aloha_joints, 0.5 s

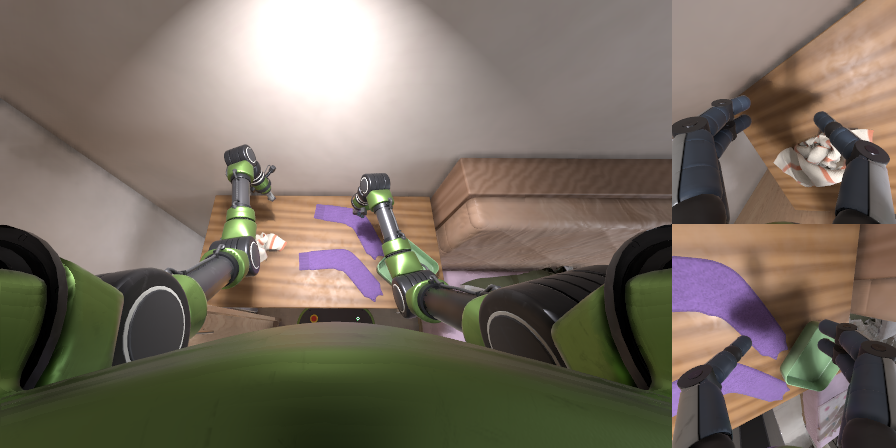R joints -13 9 83 15 -85 104, 521 -149 951, 4 -41 -91, -6 -91 41, 74, tips 0 -46 146, 12 46 147, -12 46 147. L joints 9 22 69 15 -102 42, 616 307 973, 28 24 -93, -58 -73 -36, 70, tips 0 43 146, 12 -44 147, -12 -44 147. Torso joints 834. Base. Head 0 66. Camera 94 1 1816, 40 0 -91, 0 -100 0
[0.163, 0.380, 1.201, 0.268, -1.777, 0.729, 0.55, 0.000, 0.043, 0.146, 0.012, -0.044, 0.147, -0.012, -0.044, 0.147, -0.227, 0.149, 1.456, 0.255, -1.476, 1.822, 0.59, 0.000, -0.046, 0.146, 0.012, 0.046, 0.147, -0.012, 0.046, 0.147, 0.834, 0.000, 0.000, 0.000, 0.000, 1.152]

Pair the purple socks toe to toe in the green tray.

[0.039, 0.389, 1.207, 0.445, -1.718, 1.076, 0.49, 0.000, 0.038, 0.146, 0.012, -0.039, 0.147, -0.012, -0.039, 0.147, -0.185, 0.008, 1.651, 0.248, -1.333, 2.178, 0.50, 0.000, -0.040, 0.146, 0.012, 0.039, 0.147, -0.012, 0.039, 0.147, 0.834, 0.000, 0.000, 0.000, 0.001, 1.151]
